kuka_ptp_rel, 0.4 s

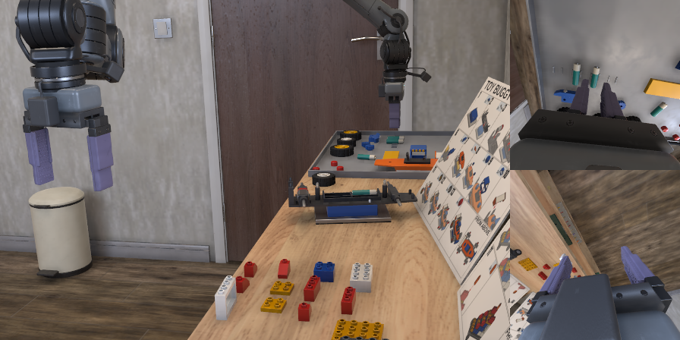R joints 2 8 34 100 18 -107 18, 359 -524 984, 0 0 -100, -94 -34 0, 94. L joints -50 45 28 68 -52 -14 -115, 33 665 827, 1 0 -100, 53 -85 1, 25. Torso joints 613. Base. Camera 1164 -918 1207, -72 65 -25, 68 73 -5

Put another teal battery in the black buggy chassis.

R: PTP_REL {A1 0.05, A2 0.04, A3 0.00, A4 -0.03, A5 -0.01, A6 -0.02, A7 0.00}
L: PTP_REL {A1 1.67, A2 0.05, A3 -1.66, A4 -2.04, A5 0.87, A6 0.40, A7 -0.96}
